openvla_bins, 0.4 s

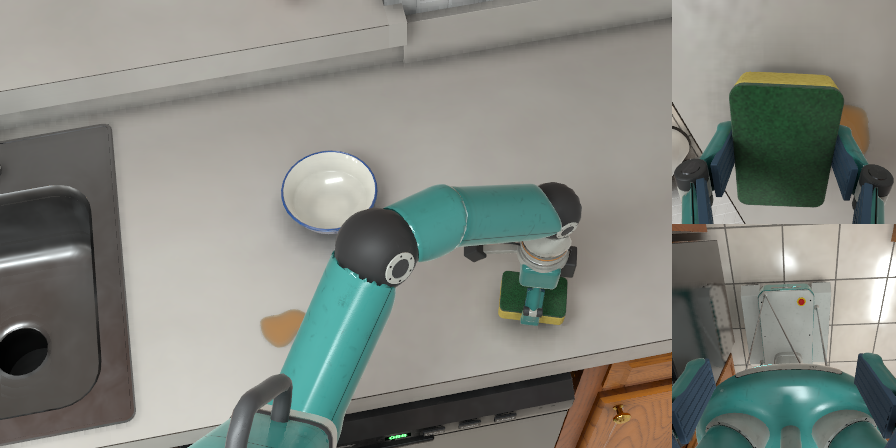R 331 384 1144, 5 53 85, 18 83 -53, 96. L 286 105 1548, 4 52 85, 15 -85 51, 64. Camera 2311, -5 -53 -85

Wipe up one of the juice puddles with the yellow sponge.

128 128 128 128 128 128 255 137 140 138 128 131 130 133
